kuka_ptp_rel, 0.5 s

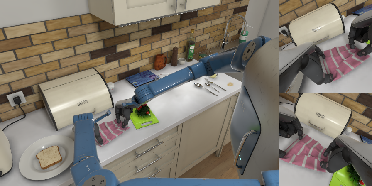R joints 17 60 -41 115 19 -71 97, 652 -403 930, 14 21 -97, 74 -68 -4, 12, tips 22 43 176, 22 90 177, 9 62 95, -14 59 85, -30 58 77. L joints 67 0 -93 60 70 -39 26, 759 -276 932, -19 -16 -97, -74 68 3, 53, tips 21 -17 176, 21 -121 178, 9 -62 106, -14 -57 94, -31 -56 84. Torso joints 567. Camera 370 439 1765, 16 -80 -58, -98 -19 -2

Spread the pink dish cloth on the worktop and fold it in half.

R: PTP_REL {A1 -0.09, A2 0.19, A3 0.11, A4 0.61, A5 0.01, A6 -0.40, A7 0.18}
R: GRIP(14.9)
R: SET_index({index_x -0.1, index_y -1.2, index_z -0.4})
R: SET_middle({middle_x 0.1, middle_y -0.3, middle_z 6.0})
R: SET_ring({ring_x 0.1, ring_y -1.0, ring_z 4.8})
R: SET_little({little_x 0.4, little_y -2.3, little_z 4.9})
L: PTP_REL {A1 0.46, A2 0.70, A3 0.09, A4 1.39, A5 0.10, A6 -1.26, A7 0.63}
L: GRIP(81.4)
L: SET_thumb({thumb_x -0.4, thumb_y 19.3, thumb_z 0.1})
L: SET_index({index_x 1.0, index_y -21.5, index_z -1.1})
